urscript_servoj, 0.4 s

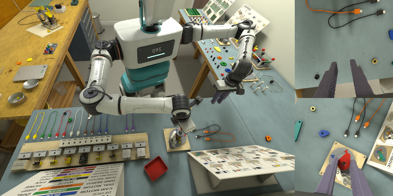R joints 94 22 -89 88 -80 75 -25, 489 5 158, 1 31 -95, 100 -1 1, 27. L joints 111 61 -111 112 98 -84 32, 420 289 136, 0 0 -100, -30 -95 0, 30. Torso joints 369. Base. Camera 663 -285 782, -53 25 -81, 40 92 2
servoj([1.6342, 0.3890, -1.5617, 1.5316, -1.3889, 1.3155, -0.4308]) # right
rq_move(200) # right
servoj([1.9298, 1.0589, -1.9366, 1.9611, 1.7086, -1.4583, 0.5602]) # left
rq_move(196) # left
set_torso([0.369])
set_base([0.000, 0.000, 0.0000])

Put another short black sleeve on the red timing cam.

servoj([1.6212, 0.3888, -1.5688, 1.5322, -1.3988, 1.3030, -0.4323]) # right
rq_move(254) # right
servoj([1.8735, 1.3160, -2.0078, 1.9507, 1.5836, -1.4079, 0.3062]) # left
